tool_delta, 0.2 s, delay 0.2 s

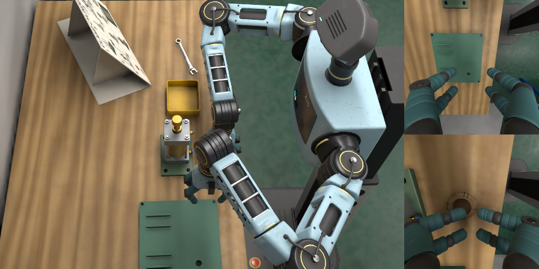R 122 1431 850, 0 100 0, 100 0 6, 14, tips 19 -15 110, 19 15 109, -19 15 109, -19 -15 109. L 70 1191 588, -1 100 1, 100 1 6, 49, tips 19 33 131, 19 -33 131, -19 -33 131, -19 33 131. Base. Camera 1447, 4 84 54, 100 -5 0

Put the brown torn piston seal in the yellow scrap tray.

R500500500500500500501t500500500i500500500m500500500r500500500 L487503499499499500500t500500500i500499500m500499500r500500500 B500500500
